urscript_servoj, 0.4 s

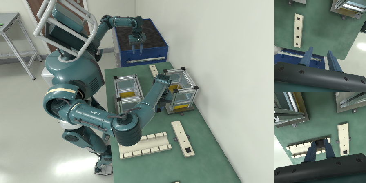R joints 107 33 -105 98 -77 82 -37, 465 -125 182, 0 0 -100, 99 17 0, 24. L joints 113 74 -92 119 104 -105 -34, 360 331 261, 1 3 -100, -98 -18 -1, 43. Torso joints 435. Base. Camera 336 -628 857, 2 69 -73, 100 -2 0
servoj([1.8727, 0.5722, -1.8392, 1.7180, -1.3361, 1.4356, -0.6459]) # right
rq_move(199) # right
servoj([1.9780, 1.2969, -1.6139, 2.0749, 1.8164, -1.8332, -0.5895]) # left
rq_move(156) # left
set_torso([0.435])
set_base([0.000, 0.000, 0.0000])

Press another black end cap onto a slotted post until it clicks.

servoj([1.9898, 0.5010, -1.7724, 1.8878, -1.2169, 1.4672, -0.4120]) # right
rq_move(255) # right
servoj([1.9807, 1.2955, -1.6120, 2.0730, 1.8189, -1.8364, -0.5893]) # left
set_torso([0.434])
set_base([0.000, 0.000, 0.0001])
